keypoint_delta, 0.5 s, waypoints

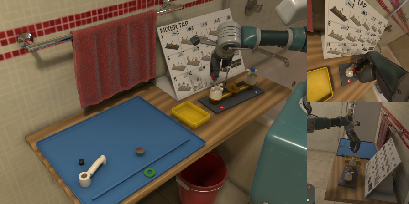R 231 553 964, 0 100 0, 13 0 99, 9, tips 14 33 124, 24 59 125, 6 55 125, -10 43 56, -22 42 51. Base. Camera 698, 0 57 82, 100 -1 0

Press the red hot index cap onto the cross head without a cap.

R522526516500500510500500492t501512497i498491497m500495498r500500500l500500500
